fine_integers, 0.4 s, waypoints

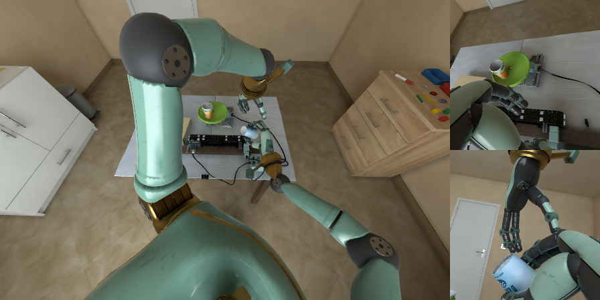R 395 240 971, 13 90 -42, 66 24 71, 34, tips 13 15 105, 18 61 105, 3 62 105. L 429 256 1026, 23 -36 -90, -9 -93 35, 68, tips 12 1 104, 18 -79 105, 3 -80 106. Camera 104 54 1381, 36 39 -85, 73 -69 0
39502,23971,97066,-9538,-22390,-15019,3381,1270,1472,10463,1760,6059,10524,317,6167,10527,42911,25612,102637,27561,-674,3482,6757,1248,59,10428,1814,-7948,10505,314,-7967,10557

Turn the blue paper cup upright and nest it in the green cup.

37104,24346,98943,-1228,-27895,-18712,3433,1331,1427,10465,1760,6074,10519,359,6192,10529,40776,24081,104998,28560,-1723,642,6845,1251,83,10423,1809,-7976,10542,318,-7988,10557
